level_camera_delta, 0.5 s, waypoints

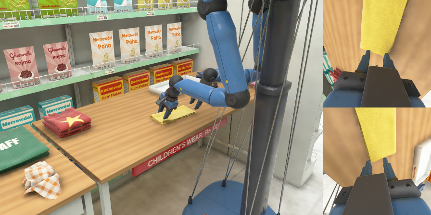R 181 594 1415, -29 88 37, -55 -47 70, 36. L 1 595 1298, -29 88 37, 54 47 -70, 40. Base. Camera 1454, -1 40 92, 100 1 0

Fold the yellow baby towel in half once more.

R494465506493500495500 L498466503493500494500 B500500500
